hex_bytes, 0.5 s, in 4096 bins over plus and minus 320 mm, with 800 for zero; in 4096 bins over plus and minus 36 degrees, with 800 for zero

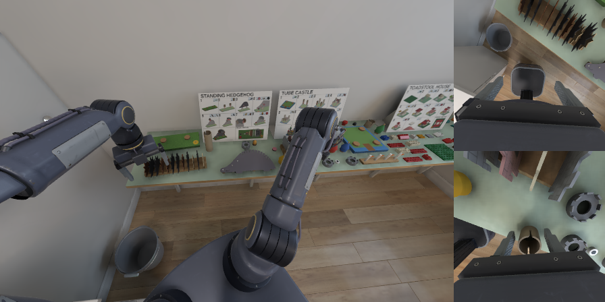R 463 662 511, 0 100 0, 83 0 56, 62. L -272 433 309, 0 100 0, 84 0 55, 110. Base. Head -33 48. Camera 693, 0 74 67, 100 0 0

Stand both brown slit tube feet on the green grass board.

7BF7FB8018008008005DC800800800800800800000800800800800800
